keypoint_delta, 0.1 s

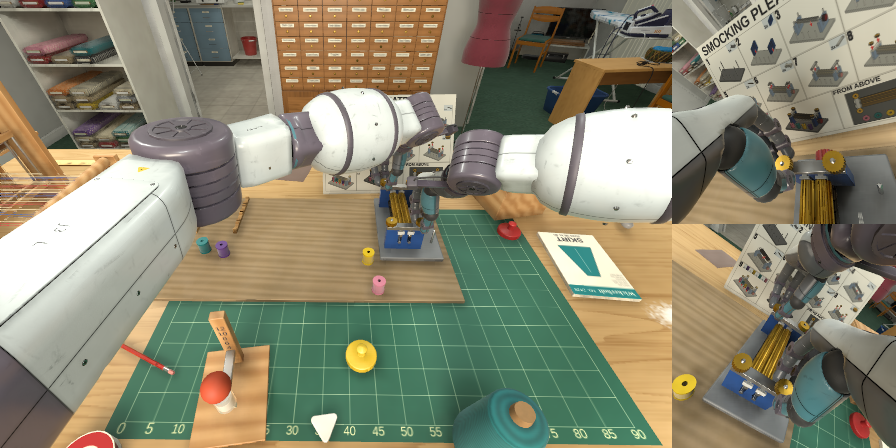R 206 469 544, 0 100 0, 0 0 100, 16, tips 20 40 152, 35 76 154, 8 75 154. L 138 470 717, -1 100 0, 41 0 -91, 14, tips 21 -40 152, 34 -75 154, 8 -73 153. Base. Head 0 41. Camera 583, 0 66 75, 100 0 0

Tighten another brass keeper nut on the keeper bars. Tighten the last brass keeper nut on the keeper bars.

R500501501499499491499499510t500495500i500505500m500506500 L499501501498499505502499496t500499500i500499499m500499499 B500500500 E500501
